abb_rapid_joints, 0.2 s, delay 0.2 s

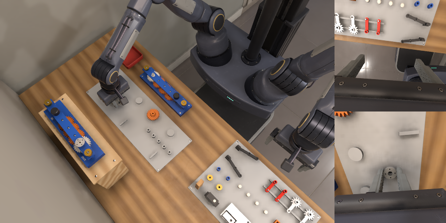R joints -2 38 1 76 -22 68 -76, 556 -225 25, 1 0 -100, 100 -4 1, 27. L joints 11 -5 1 98 -20 83 -8, 342 354 170, 0 0 -100, 0 -100 0, 110. Torso joints 380. Base. Camera 722 279 990, -26 -32 -91, -71 70 -4
T_ROB_R: MoveAbsJ [-2.4,38.3,0.8,76.0,-22.2,67.9,-75.9], vmax, fine, tool0;
T_ROB_R: g_MoveTo 26.9;
T_ROB_L: MoveAbsJ [10.9,-4.6,1.3,98.1,-19.8,83.4,-7.8], vmax, fine, tool0;
T_ROB_L: g_MoveTo 110.0;
Set_torso [380.4];
Set_base [0.0,0.0,0.0];

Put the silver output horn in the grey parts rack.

T_ROB_R: MoveAbsJ [-2.1,38.6,0.8,76.4,-22.3,67.0,-75.8], vmax, fine, tool0;
T_ROB_R: g_MoveTo 22.0;
T_ROB_L: MoveAbsJ [10.9,-4.5,1.3,98.1,-19.8,83.4,-7.8], vmax, fine, tool0;
Set_base [0.1,0.1,0.0];
